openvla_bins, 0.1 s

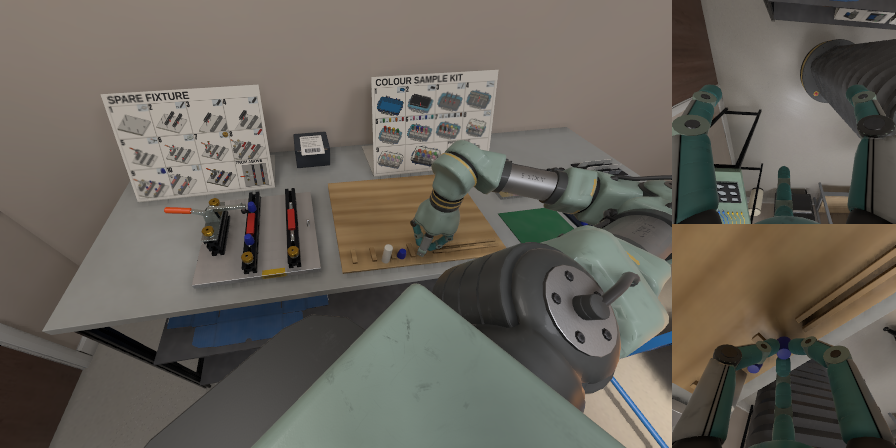R 220 55 632, 0 66 75, 49 66 -57, 13, tips 0 -14 145, 12 8 146, -13 6 146. L -438 221 110, 0 66 75, 73 -51 45, 142, tips 0 82 147, 71 -41 147, -71 -41 147. Base. Head -43 49. Camera 552, 0 -66 -75

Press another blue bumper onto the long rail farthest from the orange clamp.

128 124 124 128 128 128 0 128 128 128 128 128 128 128 128 128 128 128 128 128 128 128 255 128 128 128 128 128 128 128 128 128 128 128 128 128 128
